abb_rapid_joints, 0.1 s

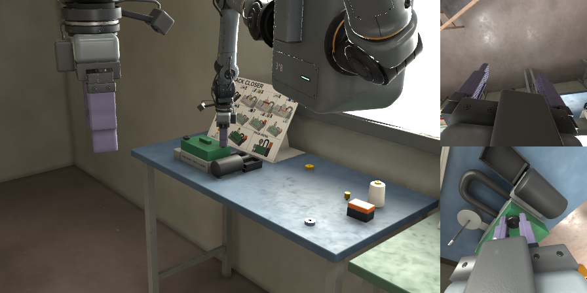R joints 3 104 -97 88 4 16 -68, 12 -712 925, 0 0 -100, 39 92 0, 24. L joints 139 35 -139 78 -84 41 118, 541 374 1353, 0 0 -100, 0 -100 0, 94. Torso joints 576. Base. Camera 587 1011 1550, -29 -90 -33, -95 31 1
T_ROB_R: MoveAbsJ [2.6,104.2,-96.8,88.2,4.2,16.0,-67.7], vmax, fine, tool0;
T_ROB_R: g_MoveTo 24.0;
T_ROB_L: MoveAbsJ [139.1,34.7,-139.1,77.7,-84.2,40.7,117.7], vmax, fine, tool0;
T_ROB_L: g_MoveTo 94.0;
Set_torso [575.7];
Set_base [0.0,0.0,0.0];

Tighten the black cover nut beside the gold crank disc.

T_ROB_R: MoveAbsJ [6.6,104.4,-99.4,88.2,2.6,16.0,-41.8], vmax, fine, tool0;
T_ROB_R: g_MoveTo 0.4;
Set_base [0.0,0.1,0.0];
